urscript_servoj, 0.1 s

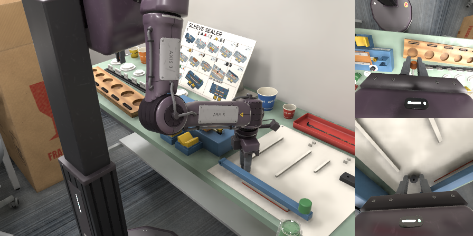R joints -25 14 11 96 -46 -67 -107, 285 -305 16, 0 0 -100, -55 -83 1, 30. L joints 57 88 -85 140 -72 -21 135, 248 294 241, 0 0 -100, 5 100 0, 17. Torso joints 947. Base. Camera -479 -870 779, 56 65 -52, 73 -68 -6
servoj([-0.4314, 0.2430, 0.1839, 1.6766, -0.8086, -1.1618, -1.8638]) # right
rq_move(186) # right
servoj([1.0017, 1.5314, -1.4854, 2.4370, -1.2585, -0.3729, 2.3612]) # left
rq_move(216) # left
set_torso([0.947])
set_base([0.000, 0.000, 0.0000])

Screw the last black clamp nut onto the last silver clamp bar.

rq_move(255) # right
rq_move(255) # left
set_base([0.000, 0.000, 0.0001])
